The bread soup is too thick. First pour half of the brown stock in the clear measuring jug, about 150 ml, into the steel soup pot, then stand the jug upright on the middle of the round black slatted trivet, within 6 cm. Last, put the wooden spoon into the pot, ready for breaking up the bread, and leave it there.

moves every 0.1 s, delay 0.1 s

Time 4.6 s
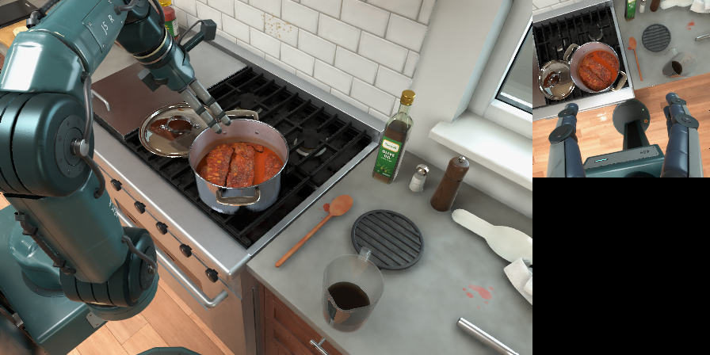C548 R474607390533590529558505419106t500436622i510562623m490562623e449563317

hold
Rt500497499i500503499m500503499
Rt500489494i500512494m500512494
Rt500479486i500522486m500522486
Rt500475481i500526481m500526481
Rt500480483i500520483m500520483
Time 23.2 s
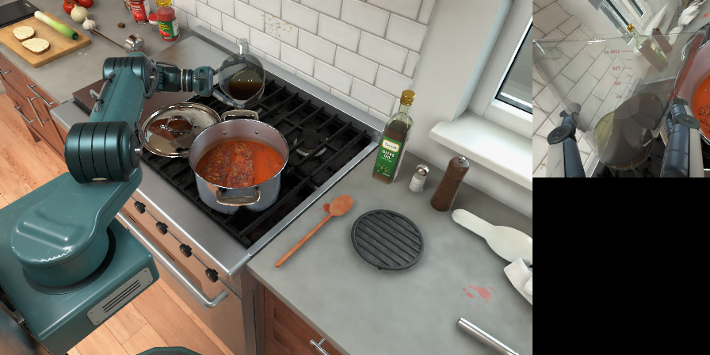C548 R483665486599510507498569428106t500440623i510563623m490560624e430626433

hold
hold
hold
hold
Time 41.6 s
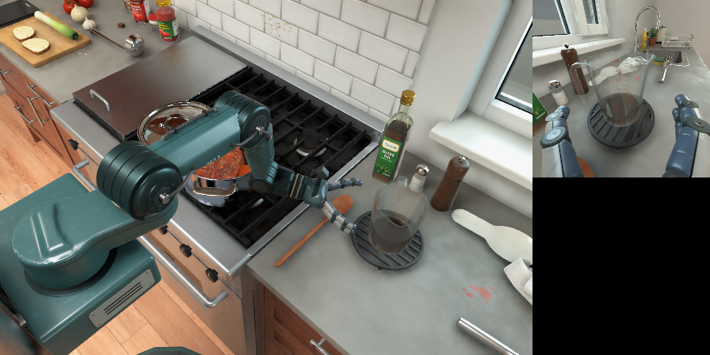C548 R553694405595517475474500403106t500428617i510571618m490571618e488629406

hold
hold
hold
hold
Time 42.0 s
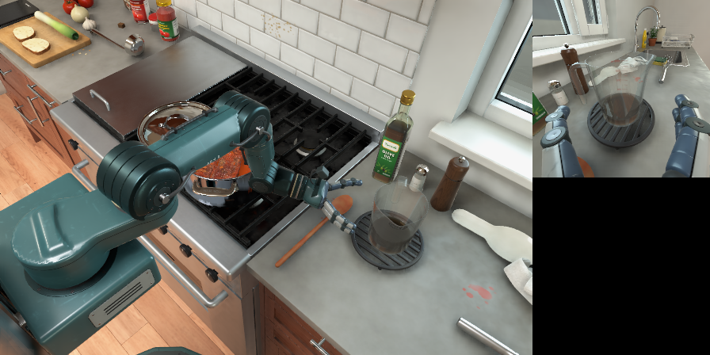C548 R553694405595517475474500403106t500428617i510571618m490571618e488629406

hold
hold
hold
hold
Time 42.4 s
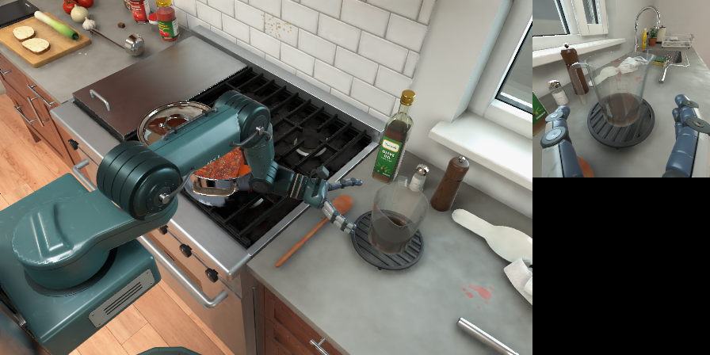C548 R553694405595517475474500403106t500428617i510571618m490571618e488629406

hold
hold
hold
hold
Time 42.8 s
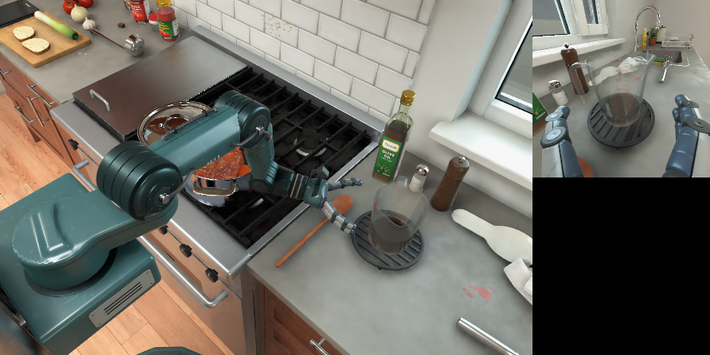C548 R553694405595517475474500403106t500428617i510571618m490571618e488630406

hold
hold
hold
hold
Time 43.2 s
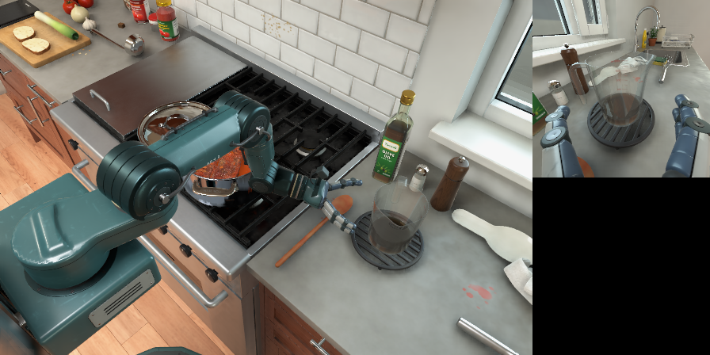C548 R553694405595517475474500403106t500428617i510571618m490571618e488630406

hold
hold
hold
hold
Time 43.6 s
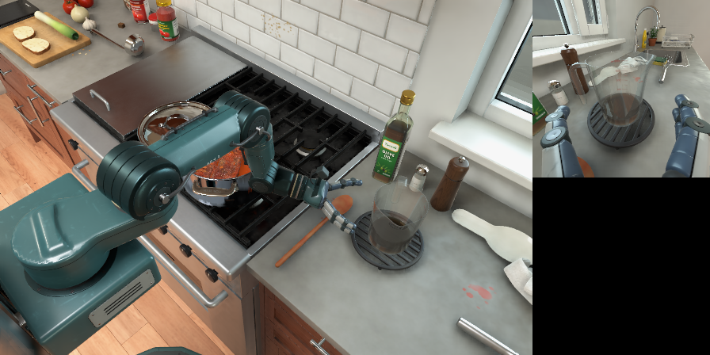C548 R553694405595517475474500403106t500428617i510571618m490571618e488630406

hold
hold
hold
hold
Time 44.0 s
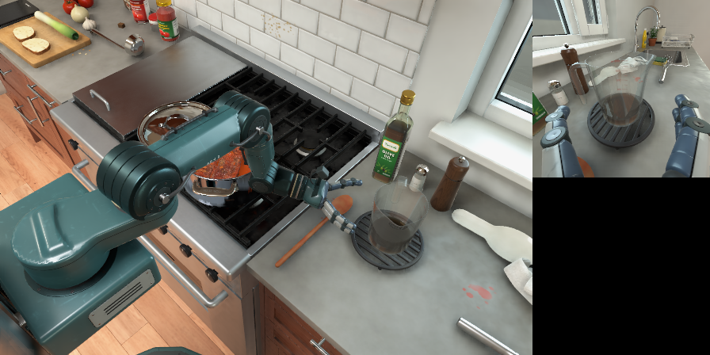C548 R553694405595517475474500403106t500428617i510571618m490571618e488630406

hold
hold
hold
hold
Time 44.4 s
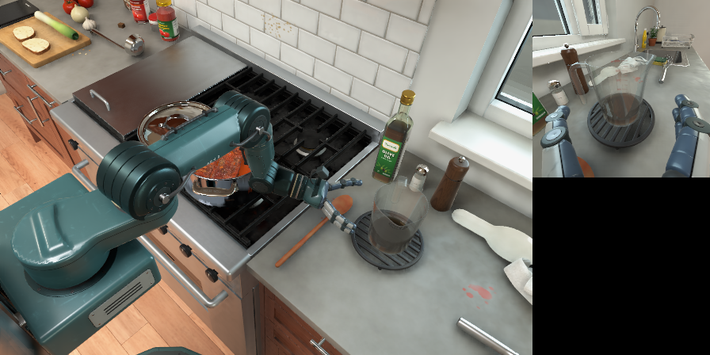C548 R553694405595517475474500403106t500428617i510571618m490571618e488630406

hold
hold
hold
hold
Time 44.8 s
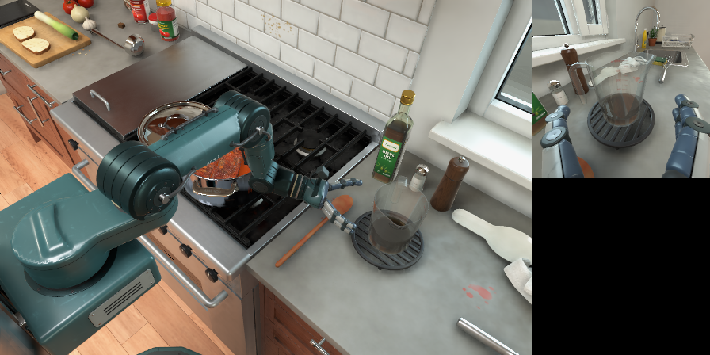C548 R553694405595517475474500403106t500428617i510571618m490571618e488630406

hold
hold
hold
hold
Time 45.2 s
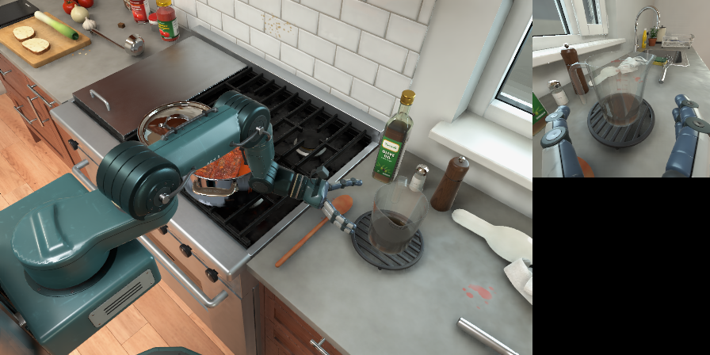C548 R553694405595517475474500403106t500428617i510571618m490571618e488630406

hold
hold
hold
R502493498
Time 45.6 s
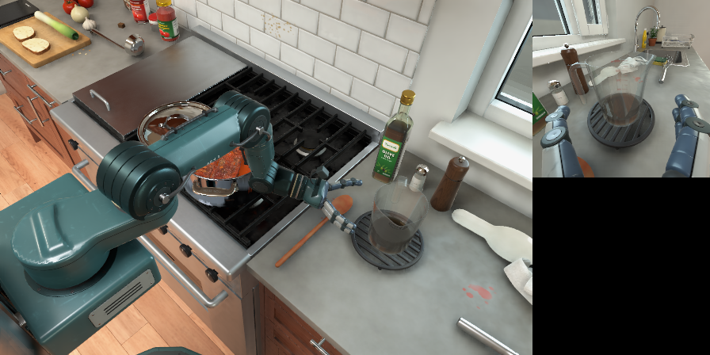C548 R553694405595517475474500403106t500428617i510571618m490571618e488630406

R504485495
R504473494e505477492
R503465495
R503467495
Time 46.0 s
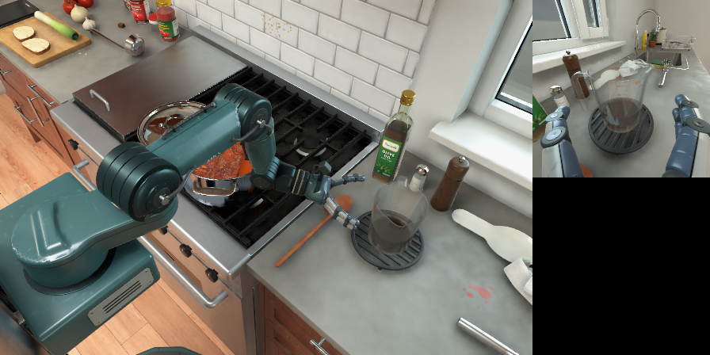C548 R555685405595517475475500403106t500428617i510571618m490571618e489619403

R501475498
R500486499
R500495499
hold
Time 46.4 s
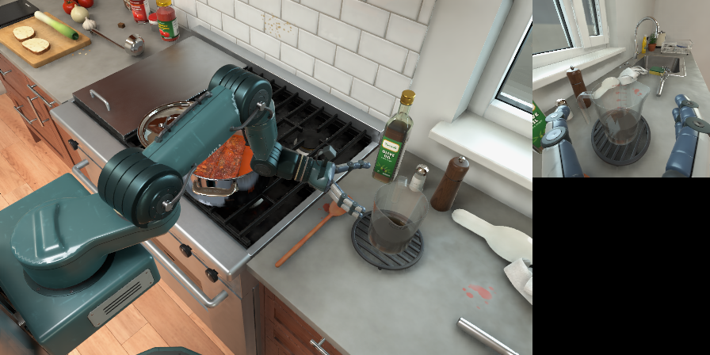C548 R555676404595517475475500403106t500428617i510571618m490571618e489613402

hold
hold
hold
hold
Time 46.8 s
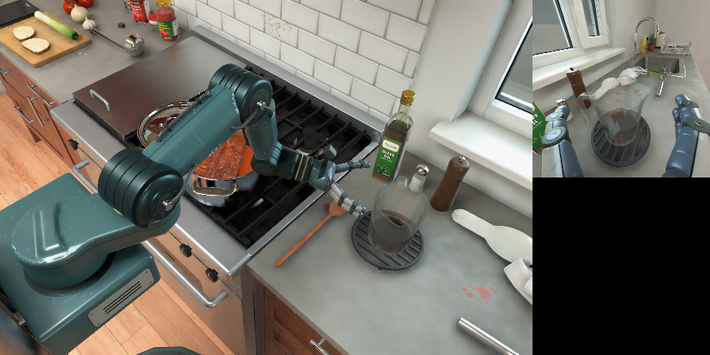C548 R555676404595517475475500403106t500428617i510571618m490571618e489613402

R500500500
hold
hold
hold
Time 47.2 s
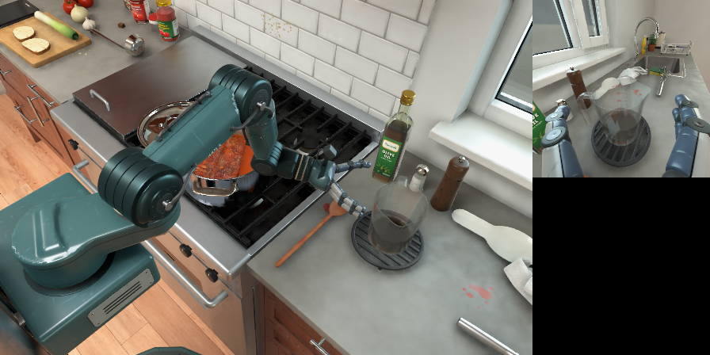C548 R555677404595517475475500403106t500428617i510571618m490571618e489613402

hold
hold
Rt500501501i500499501m500498501
Rt500504503i500496503m500496503
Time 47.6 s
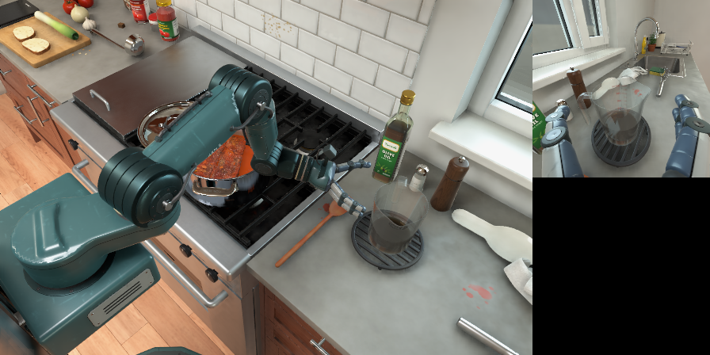C548 R555677404595517475475500403106t500428617i510571618m490571618e489613402

Rt500506504i500493504m500493504
Rt500507504i500493504m500493504
Rt500505503i500495503
hold
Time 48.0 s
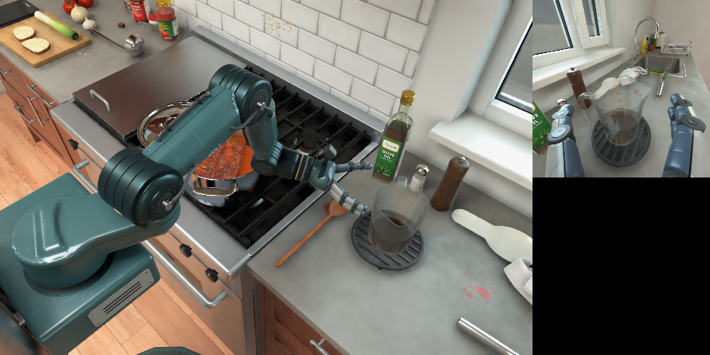C548 R555677404595517475475500403106t500435621i510565622m490565622e489613402

hold
hold
hold
hold
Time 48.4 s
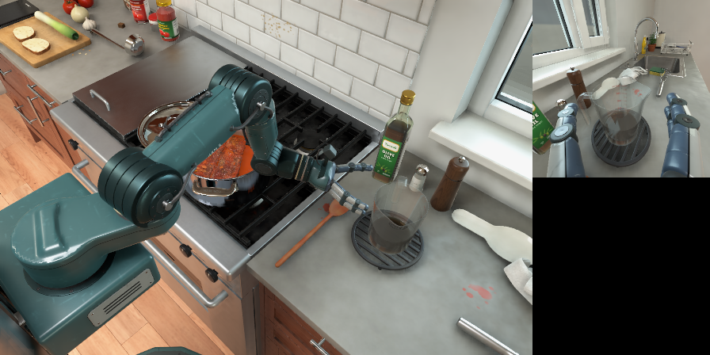C548 R555677404595517475475500403106t500437622i510563623m490563623e489613402

R499499497501501500500
R499499494505504500500
R498498490510509499500
R496497485516514498500
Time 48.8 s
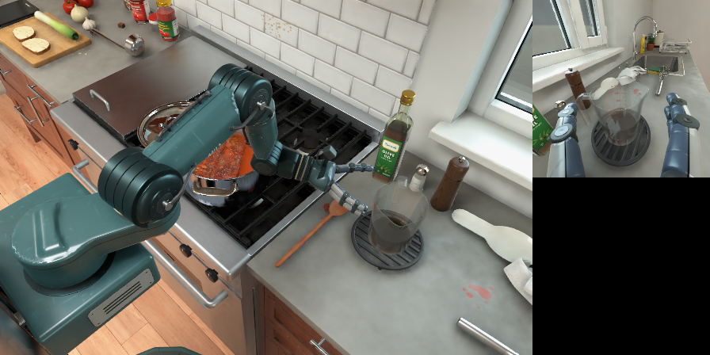C548 R555677402594518472470505405106t500437622i510563623m490563623e489612402

R493497482521519498500e500491506
R489497480526524497500e499488507
R483498478531530494500e497486505
R478500478536535491500e496484503
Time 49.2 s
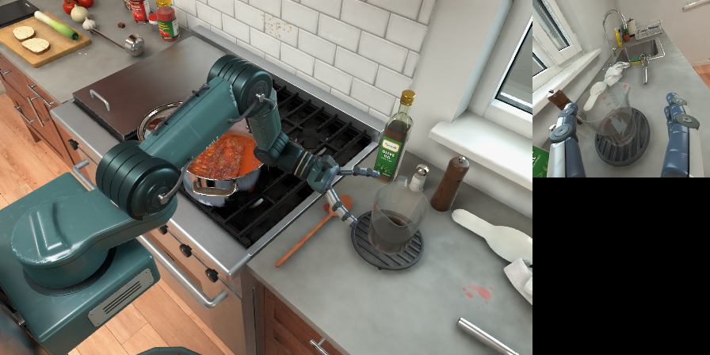C548 R551676394583528451444537426106t500437622i510563623m490563623e488607404

R471501481539539488500e494482502
R465502486541544485500e491481501
R460503492542549483500e488480500
R456504501542553480500e486480498
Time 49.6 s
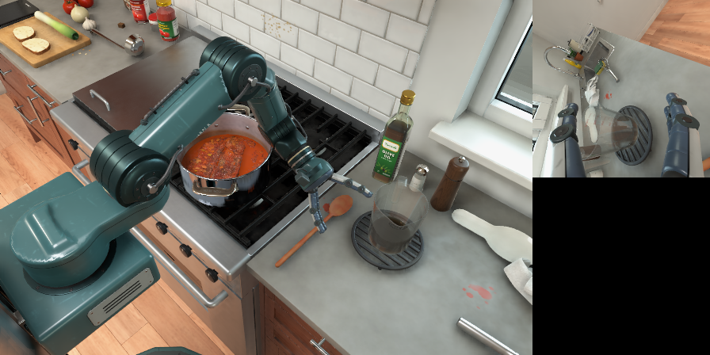C548 R535677387548555432436575516106t500437622i510563623m490563623e484598404

R454503510541558478500e484480496
R456501518540561478500e481479494
R460498526538563479500e478481493
R465494532536564480500e477481491
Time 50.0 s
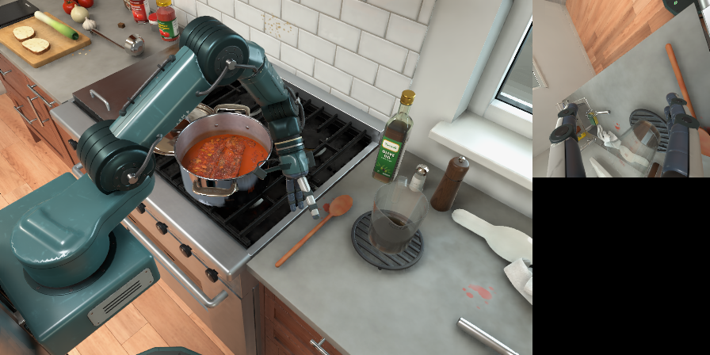C548 R517679393517581444500557582106t500437622i510563623m490563623e476588402

R472489536534565482500e476482490
R480485536532564485500e475483489
R486481534530561489500e475485488
R492477530528557492500e476487488
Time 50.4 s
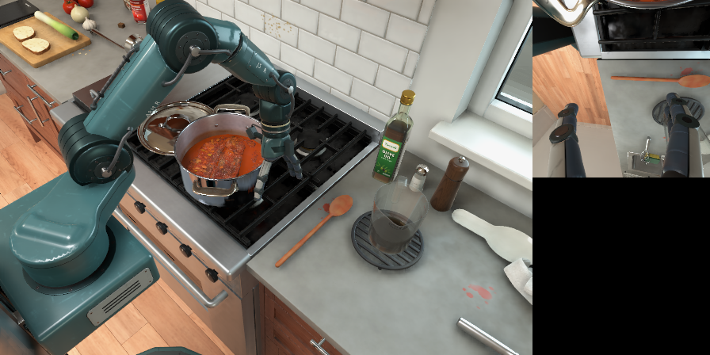C548 R505674410503598482584507554106t500437622i510563623m490563623e464581397

R497474526525552494500e476488489
R500474521523546496500e477490490
R502475516520539498500e480491491
R503478510517532499500e484493492
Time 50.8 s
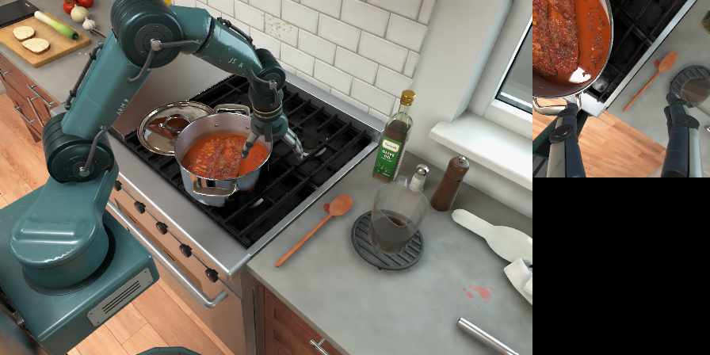C548 R504662423512598517596493473106t500437622i510563623m490563623e454576392

R503482506514525500500e487494493
R503486504510518500500e490497496
R502492502506510500500
hold
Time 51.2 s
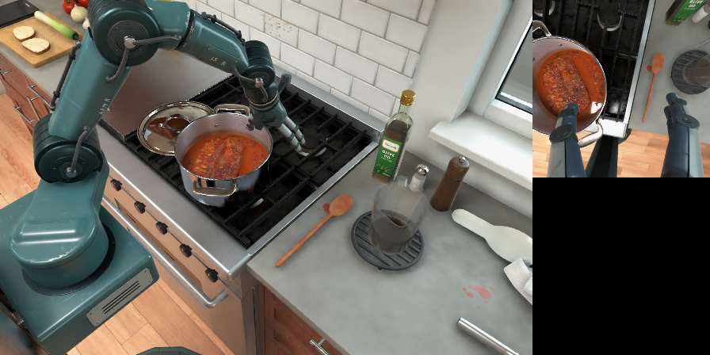C548 R506656426518594528584500446106t500437622i510563623m490563623e449574390

R500499498
R500499498500500500500
hold
hold
